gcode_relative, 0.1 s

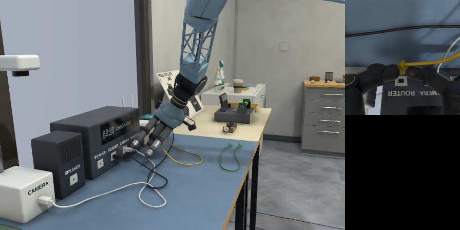R 791 -371 46, 52 -7 -85, 22 97 6, 9, tips 0 -17 159, 30 125 156, 0 16 161, -30 118 163. Camera 603 678 382, 11 -97 -21, -99 -11 -1

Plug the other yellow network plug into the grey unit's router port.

G91 G1 X1.3 Y0.2 Z0.2 A0.0 B0.0 C0.0 S0.0
